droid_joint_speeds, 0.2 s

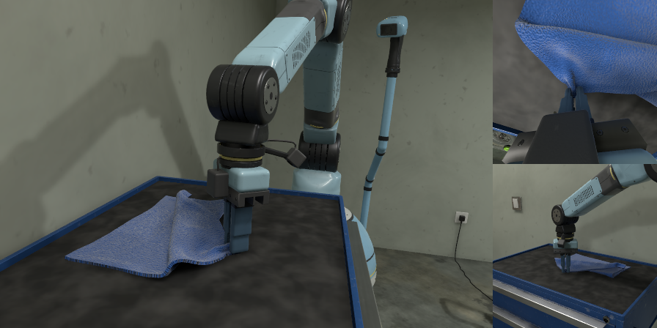R joints 2 37 -10 82 7 61 37, 892 -112 975, 1 0 -100, -77 -63 0, 9. Camera 1406 -2 1216, -96 -19 -22, -20 98 5

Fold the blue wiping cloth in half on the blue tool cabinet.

[0.01, -0.02, 0.00, 0.04, 0.00, -0.03, -0.01, 0.95]
